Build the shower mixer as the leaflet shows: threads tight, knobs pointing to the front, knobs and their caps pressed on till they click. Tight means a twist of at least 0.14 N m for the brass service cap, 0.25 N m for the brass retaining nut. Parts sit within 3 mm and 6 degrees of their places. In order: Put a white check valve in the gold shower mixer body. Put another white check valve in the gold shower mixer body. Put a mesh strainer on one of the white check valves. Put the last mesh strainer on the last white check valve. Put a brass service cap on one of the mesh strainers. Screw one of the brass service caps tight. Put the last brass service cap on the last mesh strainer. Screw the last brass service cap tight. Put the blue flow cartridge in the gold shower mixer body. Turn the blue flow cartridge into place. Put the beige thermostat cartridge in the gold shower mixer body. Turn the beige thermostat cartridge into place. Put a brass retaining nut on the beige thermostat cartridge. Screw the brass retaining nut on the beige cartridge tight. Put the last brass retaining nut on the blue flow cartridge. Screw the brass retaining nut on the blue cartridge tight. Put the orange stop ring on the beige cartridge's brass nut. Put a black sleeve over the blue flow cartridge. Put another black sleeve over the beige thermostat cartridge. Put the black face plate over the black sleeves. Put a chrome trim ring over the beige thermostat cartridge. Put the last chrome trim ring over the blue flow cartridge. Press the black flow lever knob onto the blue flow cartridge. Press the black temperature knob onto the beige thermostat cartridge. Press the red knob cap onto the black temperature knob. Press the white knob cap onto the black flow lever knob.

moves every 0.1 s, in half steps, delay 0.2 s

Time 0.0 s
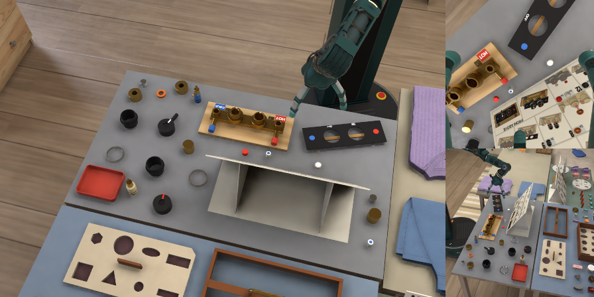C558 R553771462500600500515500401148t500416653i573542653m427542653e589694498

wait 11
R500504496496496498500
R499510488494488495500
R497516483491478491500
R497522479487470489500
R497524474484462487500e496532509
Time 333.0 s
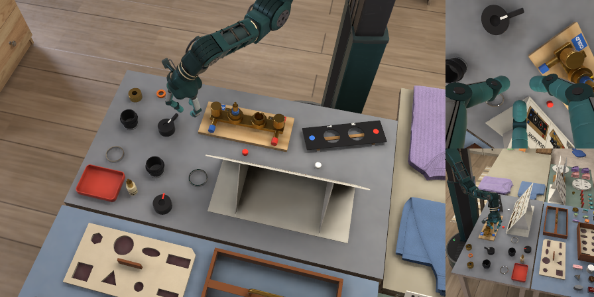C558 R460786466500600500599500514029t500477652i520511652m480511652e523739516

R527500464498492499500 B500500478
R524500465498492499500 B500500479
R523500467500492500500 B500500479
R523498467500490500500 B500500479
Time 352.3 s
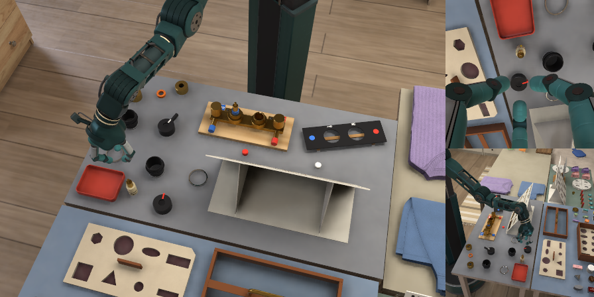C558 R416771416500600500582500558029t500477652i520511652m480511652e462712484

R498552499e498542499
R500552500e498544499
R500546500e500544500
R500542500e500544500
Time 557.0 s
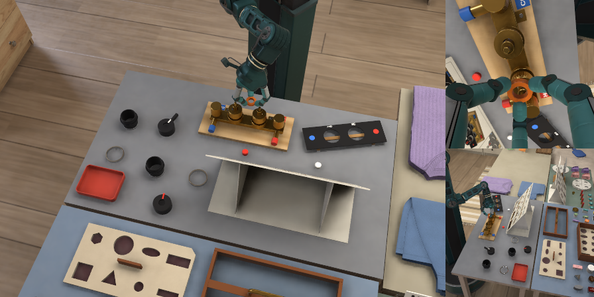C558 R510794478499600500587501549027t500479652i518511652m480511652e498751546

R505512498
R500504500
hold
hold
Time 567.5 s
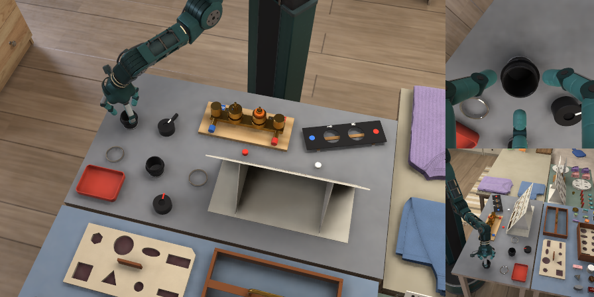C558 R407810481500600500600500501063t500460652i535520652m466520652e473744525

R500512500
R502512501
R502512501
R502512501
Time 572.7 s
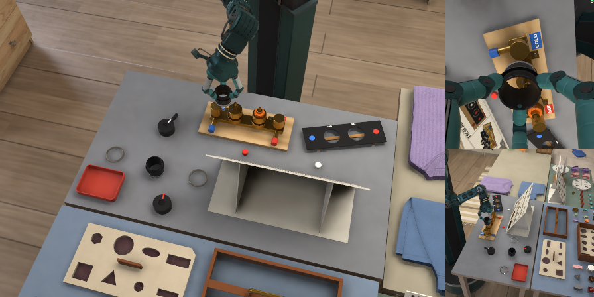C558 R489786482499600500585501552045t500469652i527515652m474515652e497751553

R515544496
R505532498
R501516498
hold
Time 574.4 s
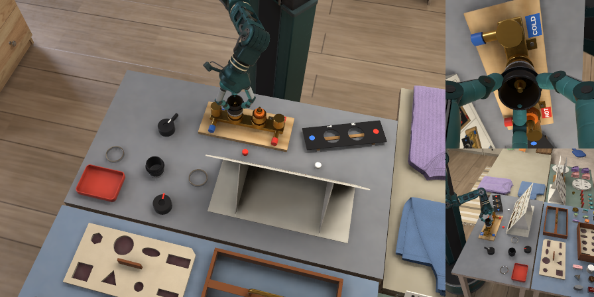C558 R496799481500600500584500555045t500469652i527515652m474515652e496750554

R500508500
R498508499
R498508499
R500508500i488492495m512492495
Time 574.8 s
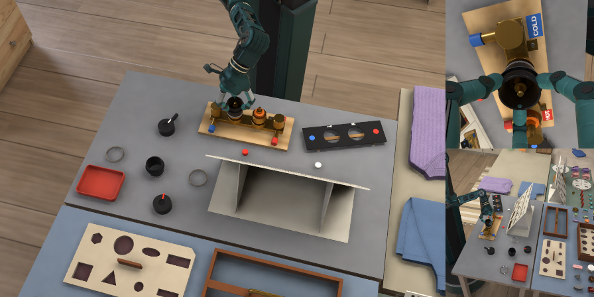C558 R496801481500600500584500555045t500469652i527515652m474515652e496750555

R500510500i488491495m512492495
R500510500
R500510500i488491495m512492495
R500510500i488491495m512492495
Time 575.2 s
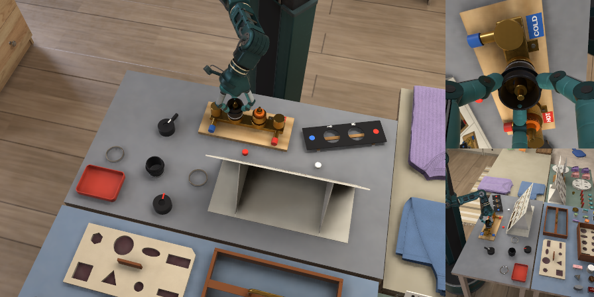C558 R496803481500600500584500555045t500469652i527515652m474515652e496750555

R500510500i488491495m512492495
R500508500i488491495m512492495
Ri488491495m512492495
R500500500i488491495m512492495
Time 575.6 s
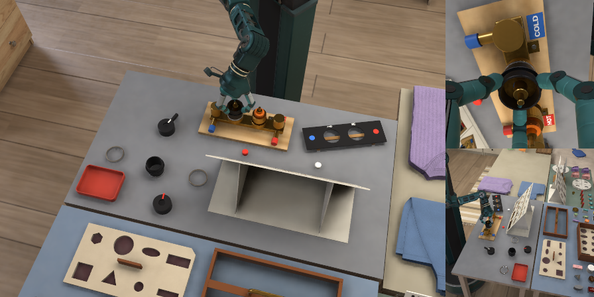C558 R496804481500600500584500555045t500469652i527516652m474515652e496750555

Ri488491495m512492495
Ri488491495m512492495
Ri488491495m512492495
Ri488491495m512492495
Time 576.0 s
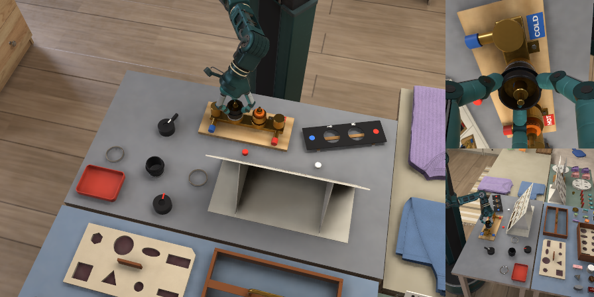C558 R496804481500600500584500555045t500469652i527515652m474515652e496750555

Ri488491495m512492495
Rt500505499i494496498m506496498
Rt500500501i499500500m501500500
Rt500499500i501500500m499500500
Rt500498500i501501500m499501500
Rt500498499i502501500m498501500
Rt500497500i502501500m498501500
Rt500497500i503502500m497502500
Rm496502500
Rt500498500i502501500
hold
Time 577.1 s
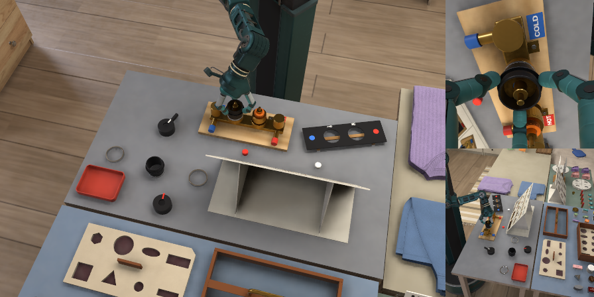C558 R496805481500600500584500555054t500464652i531518652m470517652e496750555

Ri501501500
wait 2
R500490500
R500476500
R496458498
R488446492
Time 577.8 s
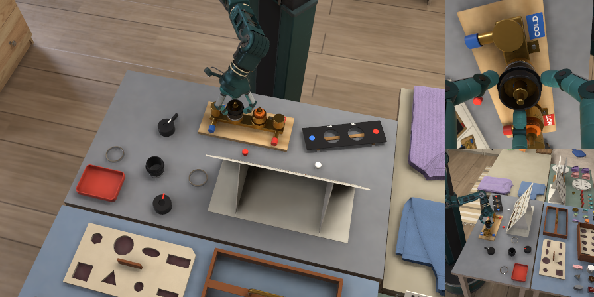C558 R496804481500600500584500555058t500463652i533519652m468519652e496750555

R469458478
R447478462502500501500
R434492454
R430498452500502500500
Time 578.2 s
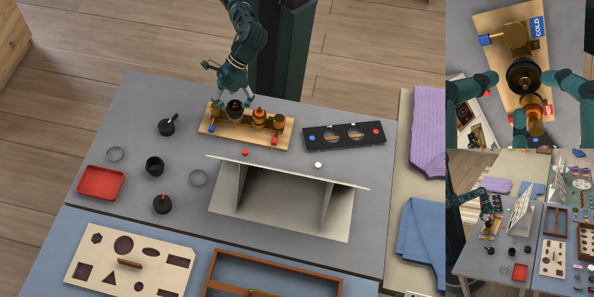C558 R493795479500600500584500555058t500463652i533519652m468519652e497751552

R430504452
R430508452499502502500t500499500i501500500m499501500
R430510452499504502500
R429510449
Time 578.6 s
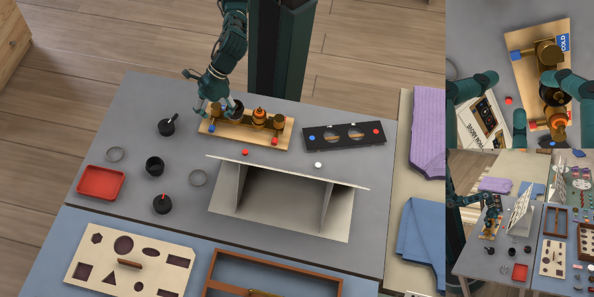C558 R479794469501600501584499554058t500463652i533519652m468519652e497751543

R428512451
R428512453499502502500t500499500
R428512451
R429512449499504502500
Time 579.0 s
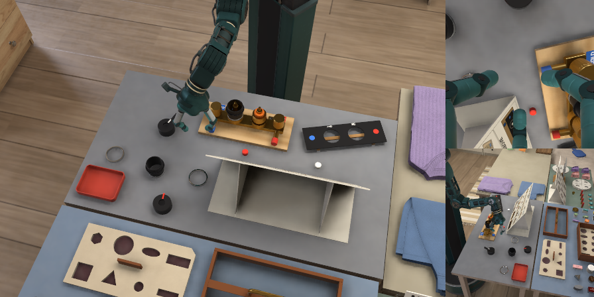C558 R464797459501600501585499553060t500462652i533519652m467519652e494749531

R432514448
R434516449t500499500i501501500m499501500
R434516449499502502500
R436516450
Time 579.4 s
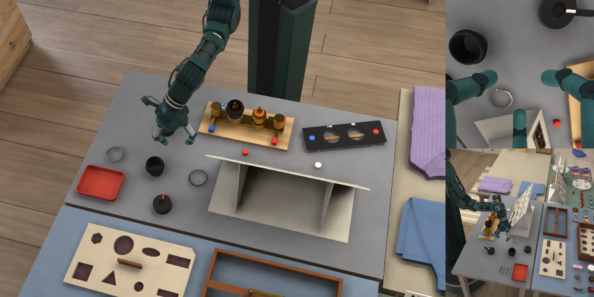C558 R449799448500600501586499551061t500461652i533519652m467519652e487745518

R444526456498502499500
R453538463
R472538479499502502500
R488526492
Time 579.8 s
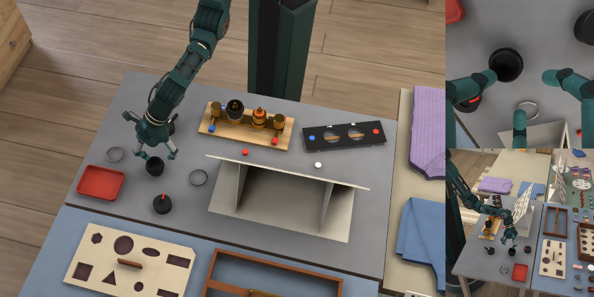C558 R436804438500600501587499550063t500460652i534520652m466520652e479738506

R498514499
hold
hold
hold
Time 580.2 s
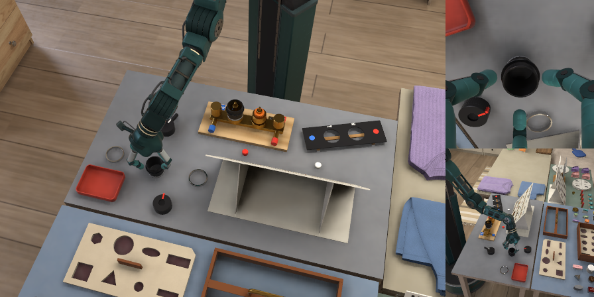C558 R432810435500600501587500549063t500460652i534520652m466520652e475734500

hold
R500504500
R500508500
R500510500
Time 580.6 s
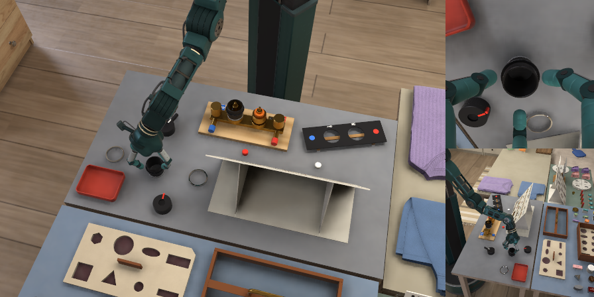C558 R432810435500600501587500549063t500460652i534520652m466520652e476734501

R500512500
R501514503
R499512502
R499512502
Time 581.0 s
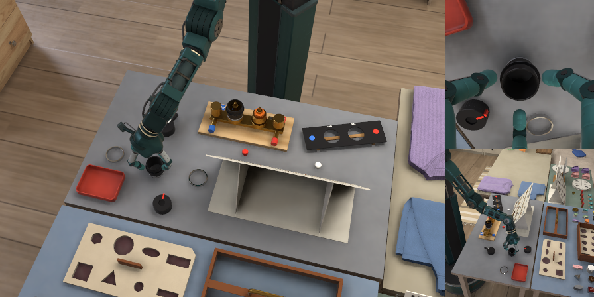C558 R433812435500600501587500549063t500460652i534520652m466520652e475733500

R498512499
R500512500
R500510500
R499508502
